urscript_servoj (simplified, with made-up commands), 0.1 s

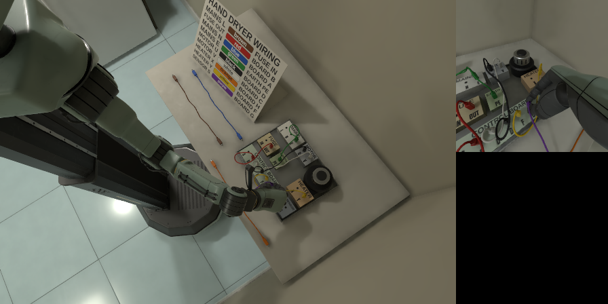R joints 39 1 112 28 -87 3, 508 -169 944, 8 47 -88, 89 -44 -15, 0, tips 12 44 149, 25 65 151, 8 54 76, -14 52 67. Torso joints 750. Base. Camera 416 -348 2045, -5 28 -96, 99 -9 -8
servoj([0.6830, 0.0228, 1.9476, 0.4805, -1.5191, 0.0541])
rq_move(255)
set_thumb([0.012, 0.044, 0.149])
set_index([0.025, 0.065, 0.151])
set_middle([0.008, 0.054, 0.076])
set_ring([-0.014, 0.052, 0.067])
set_torso([0.750])
set_base([0.000, 0.000, 0.0000])

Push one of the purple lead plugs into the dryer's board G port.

servoj([0.6765, 0.0242, 1.9404, 0.4678, -1.5202, 0.0581])
set_thumb([0.021, 0.063, 0.143])
set_index([0.025, 0.049, 0.144])
set_base([0.000, 0.000, 0.0001])
